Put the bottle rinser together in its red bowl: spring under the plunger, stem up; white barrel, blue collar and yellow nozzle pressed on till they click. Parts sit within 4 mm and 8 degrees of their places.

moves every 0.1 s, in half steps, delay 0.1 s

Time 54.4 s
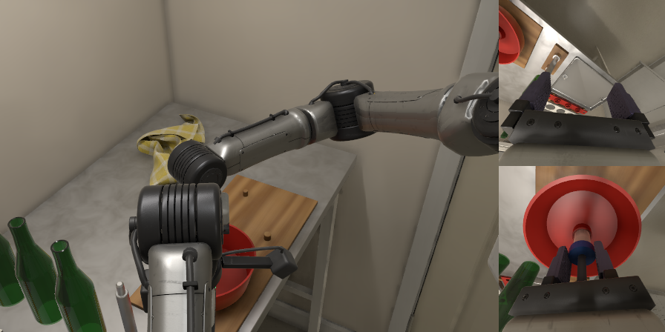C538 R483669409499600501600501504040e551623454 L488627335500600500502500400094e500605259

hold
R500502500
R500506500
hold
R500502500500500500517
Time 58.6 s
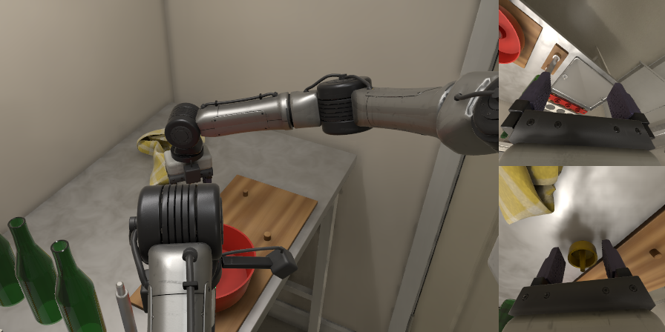C538 R471688468499600501595501530062e549621454 L488628335500600500502500400094e500605259

R500508500
hold
hold
R500500500500500500460
R500500500500500500460
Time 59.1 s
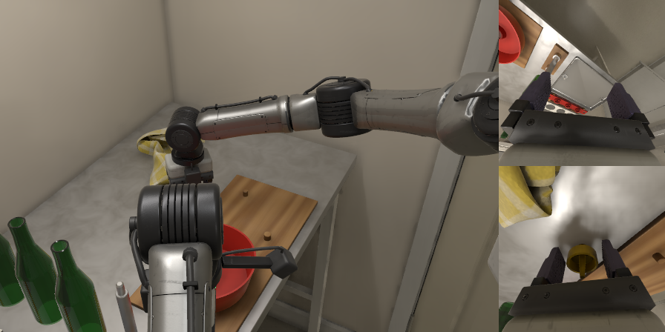C538 R471689468499600501595501530062e549622453 L488628335500600501502500400094e500605259

R500500500500500500460
R500500500500500500460
R500500500500500500460
R500500500500500500490
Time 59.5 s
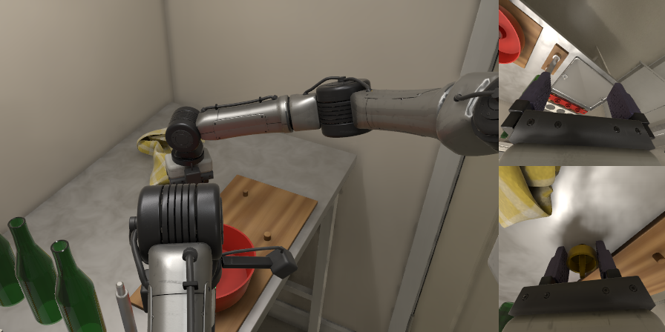C538 R471689468499600501595501530043e549622453 L488628335500600500502500400094e500605259

R500498500500500500490
R500490500500500500490
R500480500
R498464501
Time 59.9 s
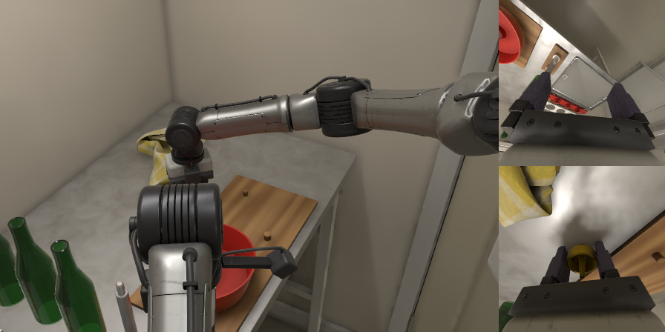C538 R471687468499600501595501530043e550621454 L488628335500600500502500400094e500605259

R498454501
R500460500
R502474499
R502488499
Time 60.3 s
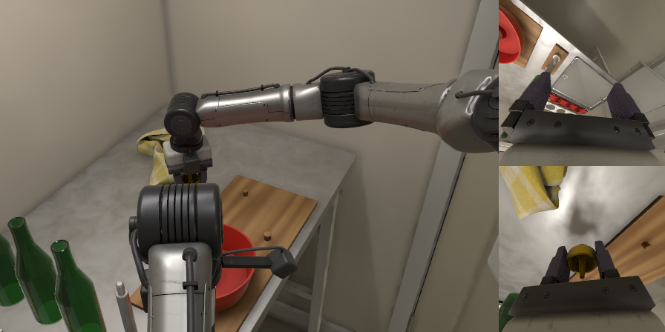C538 R471679468499600501595501530043e551617457 L488628335500600501502501400094e500605259

hold
hold
hold
R503480482
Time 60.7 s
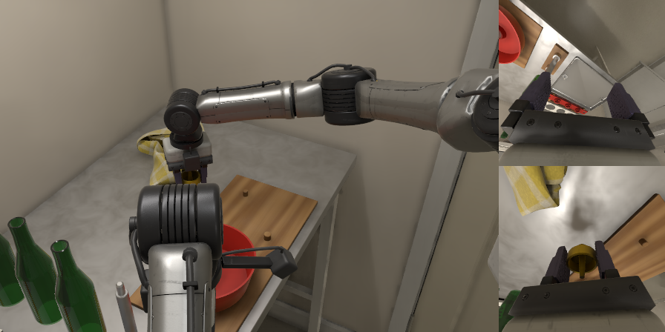C538 R471678468499600501595501530043e551617457 L488628335500600501502500400094e500605259

R506460461
R510448441
R514446427
R518446419
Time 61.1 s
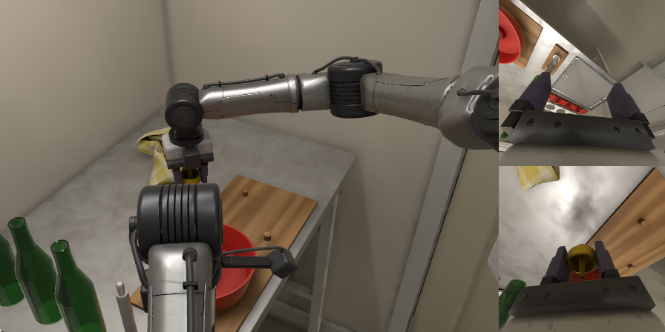C538 R473669458499600501595501530043e554615459 L488628335500600501502501400094e500605259

R519448418
R519450415
R520452412
R518454411
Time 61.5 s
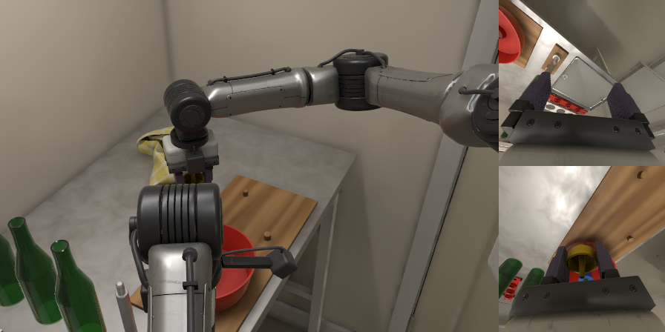C538 R477657437499600501595501530043e556612461 L488628335500600500502500400094e500605259

R517456412e482498494
R517456412
R515456413
R516468418
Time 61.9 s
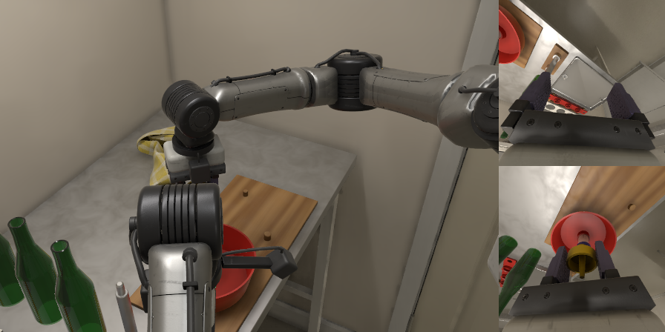C538 R481647418499600501595501530043e551612459 L488628335500600500502500400094e500606259

R515484432
R509502458
R501512483
R497512497
